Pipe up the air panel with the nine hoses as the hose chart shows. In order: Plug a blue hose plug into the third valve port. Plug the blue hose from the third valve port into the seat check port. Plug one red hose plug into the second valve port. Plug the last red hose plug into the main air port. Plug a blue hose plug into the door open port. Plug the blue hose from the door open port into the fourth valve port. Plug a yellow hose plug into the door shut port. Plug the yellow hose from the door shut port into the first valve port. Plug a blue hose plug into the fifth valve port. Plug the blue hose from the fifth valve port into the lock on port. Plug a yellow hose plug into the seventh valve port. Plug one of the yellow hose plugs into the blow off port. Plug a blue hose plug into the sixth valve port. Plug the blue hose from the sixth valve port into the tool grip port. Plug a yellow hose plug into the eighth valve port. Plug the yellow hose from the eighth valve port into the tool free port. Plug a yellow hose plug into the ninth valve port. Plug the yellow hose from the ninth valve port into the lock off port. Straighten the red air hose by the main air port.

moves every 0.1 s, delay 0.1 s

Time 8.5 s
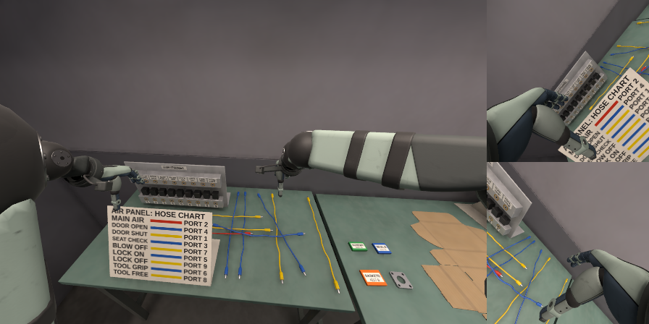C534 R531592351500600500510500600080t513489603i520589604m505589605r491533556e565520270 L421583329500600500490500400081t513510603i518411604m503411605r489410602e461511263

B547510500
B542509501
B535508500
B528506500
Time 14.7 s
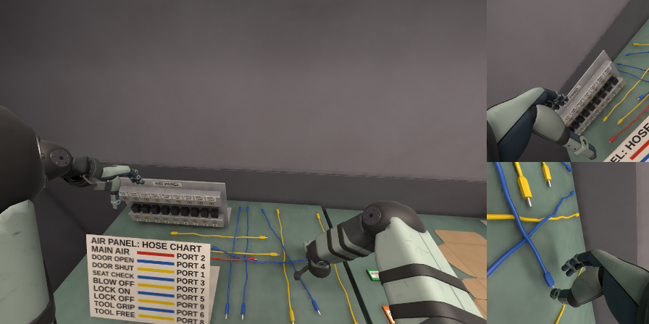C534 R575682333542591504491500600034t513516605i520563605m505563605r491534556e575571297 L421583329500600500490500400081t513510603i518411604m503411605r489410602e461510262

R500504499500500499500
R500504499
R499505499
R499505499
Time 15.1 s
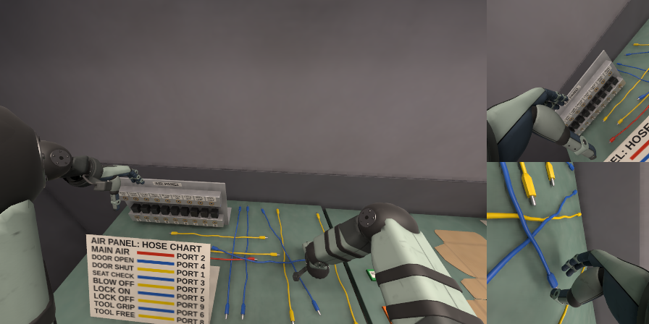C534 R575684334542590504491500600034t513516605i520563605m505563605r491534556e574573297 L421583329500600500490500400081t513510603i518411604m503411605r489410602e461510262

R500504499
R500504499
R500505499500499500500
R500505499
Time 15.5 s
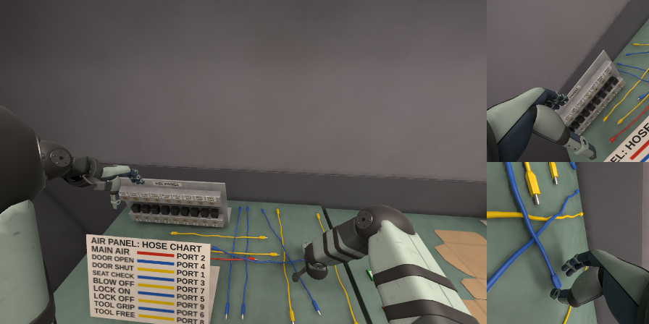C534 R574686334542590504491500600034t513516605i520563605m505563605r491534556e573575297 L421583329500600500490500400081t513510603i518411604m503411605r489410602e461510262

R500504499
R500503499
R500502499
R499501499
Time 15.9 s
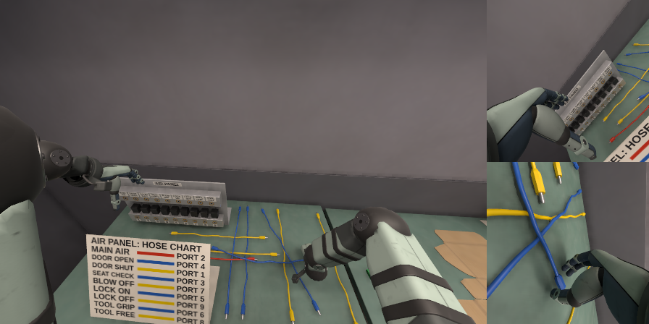C534 R575689334542590504490500600034t513516605i520563605m505563605r491534556e573577298 L421583329500600500490500400081t513510603i518411604m503411605r489410602e461510262

hold
R500499499
Ri501500500
hold
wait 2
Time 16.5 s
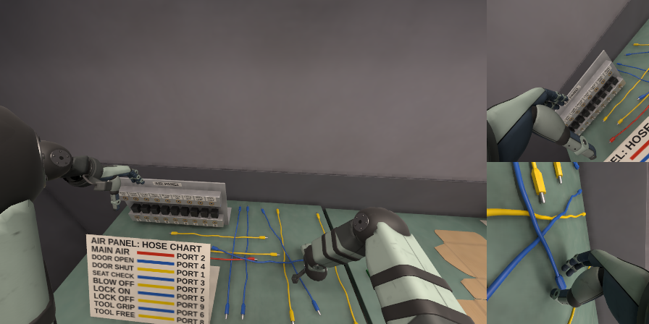C534 R574689334542590504490500600034t513516605i520563605m505563605r491534556e573577298 L421583329500600500490500400081t513510603i518411604m503411605r489410602e461510262

hold
R500500499t500501500
R500500499502500501500t500504500i500496500m500496500
R500500498504500503500t500505499i499498499m500498499
R500501497506500503500t501518496i499491499m500491498r500500498
R500501497506500503500t503530489i498485496m500486495
Rt503530487i498484495m499485494r500500497
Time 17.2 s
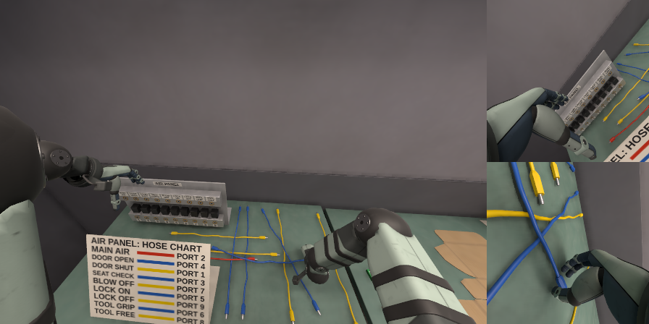C534 R574689333539591510490494599018t513526603i519557605m505557604r491534555e574578297 L421583329500600500490500400081t513510603i518411604m503411605r489410602e461510262

Rt499489503i501504501m500504502r500500501
Rt498483505m500506503
Rt498480505i501505502m501507503
Rt499490502m501503501
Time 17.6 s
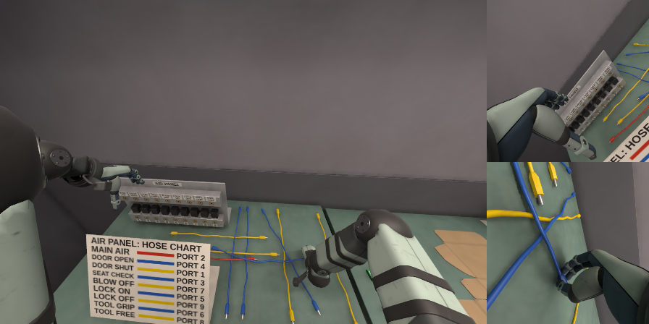C534 R574689333538592511491492599016t513527603i520556605m505556604r491534554e574578297 L421583329500600500490500400081t513510603i518411604m503411605r489410602e461510262

Ri500501500
Rt501498500
Rt501507500i500494500m500496500
Ri500495500m500494500
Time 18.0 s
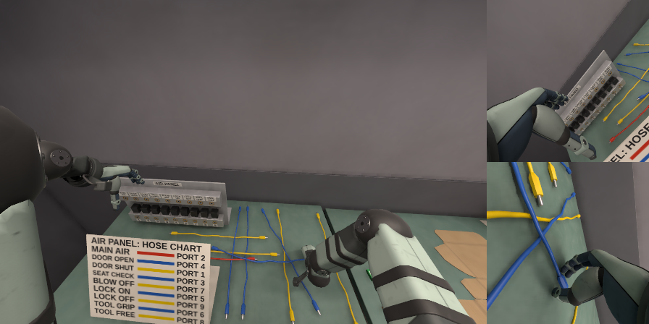C534 R574689333538592511491492599027t511519605i520559605m506559606r491534555e575578297 L421583329500600500490500400081t513510603i518411604m503411605r489410602e461510263

Ri500495500
Rt501506499i500493499m500494499
Rt500506500i500493500m500494500
Rm500494500
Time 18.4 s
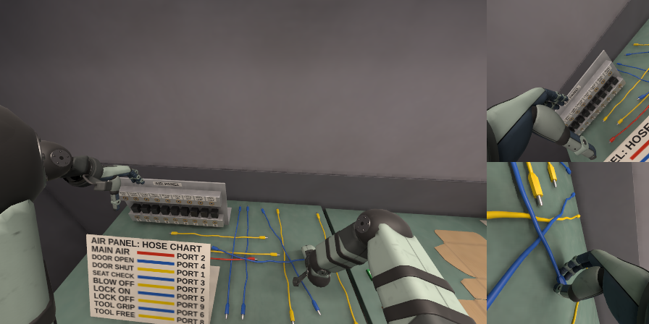C534 R574689334538592511491492599012t513527605i520553606m506551605r491534555e575578297 L421583329500600500490500400081t513510603i518411604m503411605r489410602e461510262

Rt500504500i500494500m500495500
Rt500499499i500492499m499500499
Rt500502499i500494499m499498499
Rt502520493i498490496m499490496r500500499
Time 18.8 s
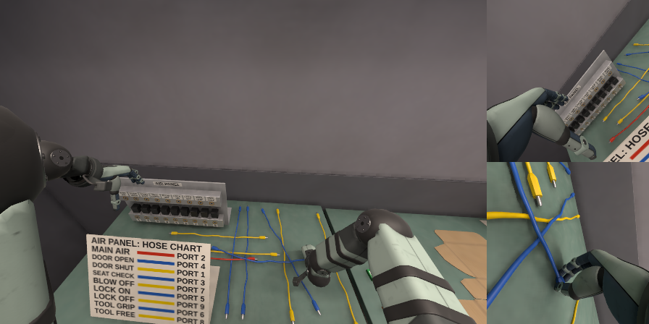C534 R574689334538592512491491599010t512527605i521549607m506550606r491534555e575578297 L421583329500600500490500400081t513510603i518411604m503411605r489410602e462510263

Rt505535484i496484493m499484492r500500498
Rt507541475i495479489m499480488
Rr500500498
Rt507539476i496478489r500500498
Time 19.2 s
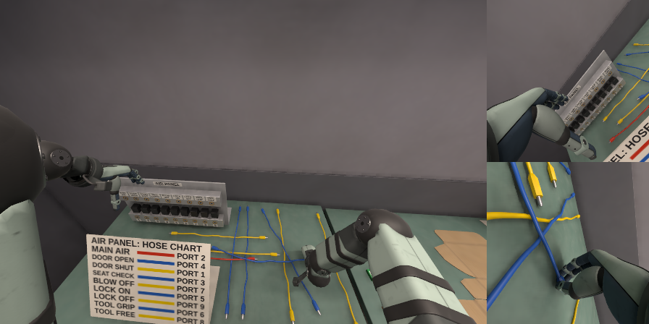C534 R574689334538592511491492599005t512531604i520549606m505548606r491534553e575578297 L421583329500600500490500400081t513510603i518411604m503411605r489410602e462510263

Rr500500498
Rm499479487r500500498
R500500499
R500498499r500500498
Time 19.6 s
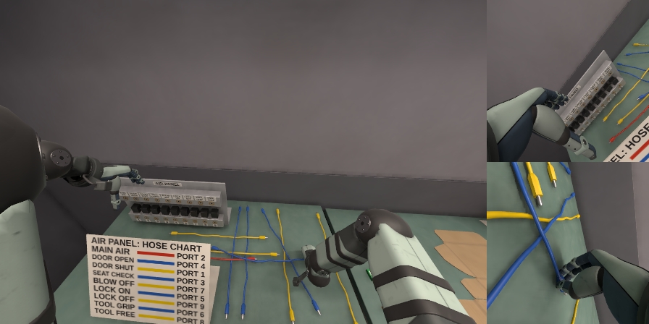C534 R574689334538592511491492599005t512531604i520549606m505548606r491534551e575578298 L421583329500600500490500400081t513510603i518411604m503411605r489410602e461510263

R500495499
R500492499t506536478i495479489m498480488r500501498
R500489499t504530485i496482492m499483491r500501498
R500488499t504529485i496483492r500501498
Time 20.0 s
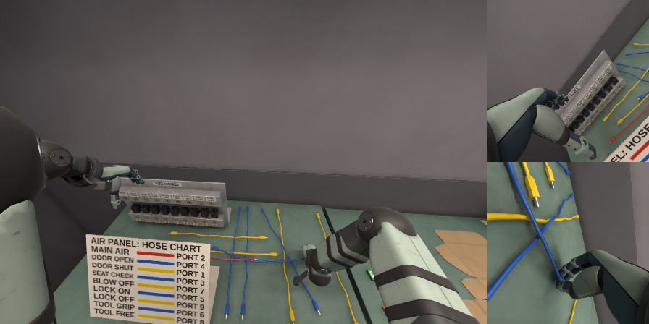C534 R574686333538592511491492599005t512531604i520549606m505549606r491535549e575575297 L421583329500600500490500400081t513510603i518411604m503411605r489410602e461510262

R500487499m499484491r500501498
R500488499
R500488499
R500488500
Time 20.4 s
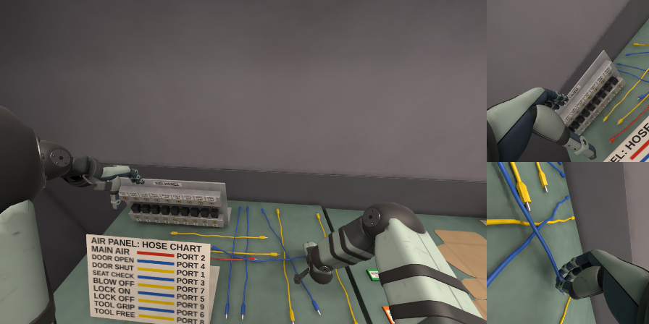C534 R574682333538592511491492599005t512531604i521549606m504548606r491536547e575572297 L421583329500600500490500400081t513510603i518411604m503411605r489410602e461510262

R500489499
R500491499
R500493499
R500495499
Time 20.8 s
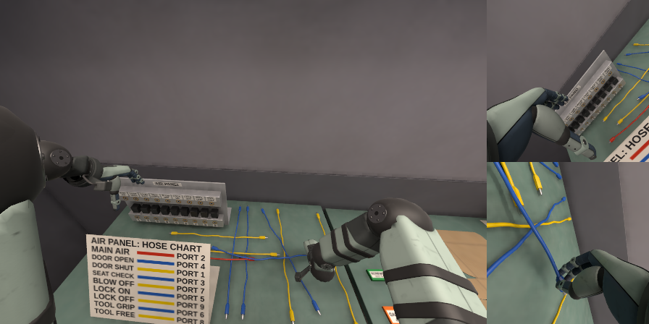C534 R574678333538592511491492599005t512531604i522549606m504549606r491536547e576568296 L421583329500600500490500400081t513510603i518411604m503411605r489410602e461510262

R500497499
hold
hold
hold
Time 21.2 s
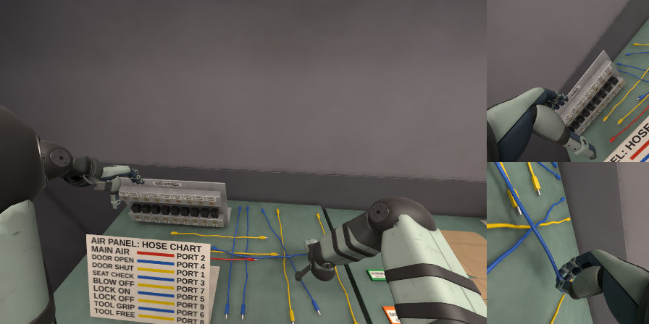C534 R574677333538592511491492599005t512531604i522549606m504549606r491536547e576567296 L421583329500600500490500400081t513510603i518411604m503411605r489410602e461510262

R496495499501500499500
R491490500502499499500
R485483501502497498500
R481478501502496497500
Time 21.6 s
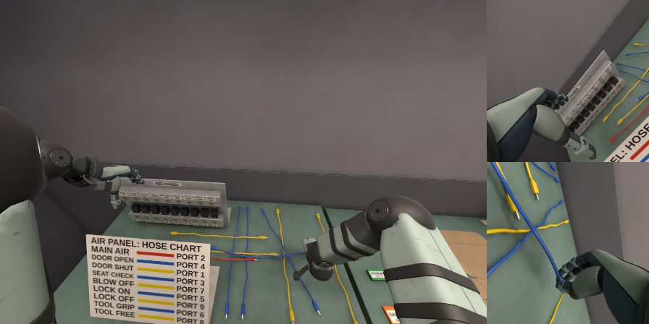C534 R570673334539591514489490599005t512531604i522549606m504549606r491536547e574564296 L421583329500600500490500400081t513510603i518411604m503411605r489410602e461510262

R476472502503495496500
R473468502503495496500
R471465502503495496500
R472465502504495495500
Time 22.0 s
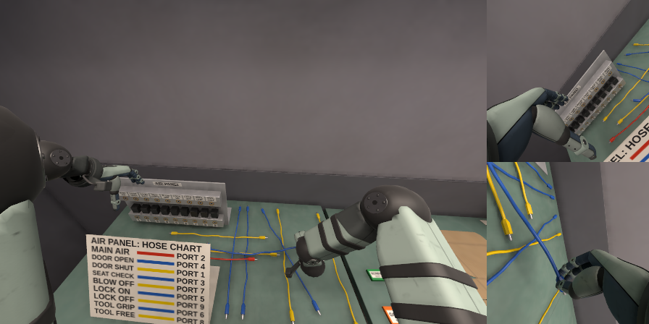C534 R561662335543588519482487598005t512531604i522549606m504549606r491536547e569559296 L421583329500600500490500400081t513510603i518411604m503411605r489410602e461510262

R472464503504495495500e479481496
R472464503504494495500
R474464503504494496500
R475464504504495496500
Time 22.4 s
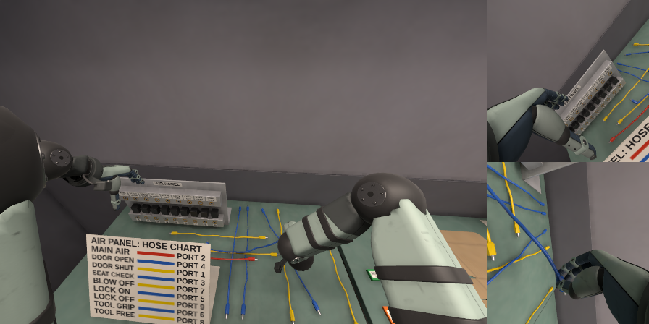C534 R550647337547584528473483595004t512531604i522549606m504548606r491536547e560550294 L421583329500600500490500400081t513510603i518411604m503411605r489410602e462510262

R476464503503495496500
R477463503503494495500
R478462503504494495500
R478462503504495495500
